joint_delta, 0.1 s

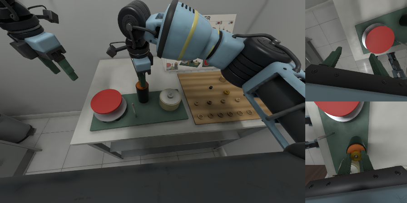R joints 121 7 -79 80 -91 101 148, 527 14 149, 0 1 -100, 97 24 0, 27. L joints 134 50 -84 99 -78 105 -157, 509 274 223, 0 0 -100, -47 -88 0, 76. Torso joints 358. Base. Head -5 54. Camera 203 -6 449, 58 -5 -81, -8 -100 0

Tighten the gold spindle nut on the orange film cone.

R500500500500500500500495 B500500500
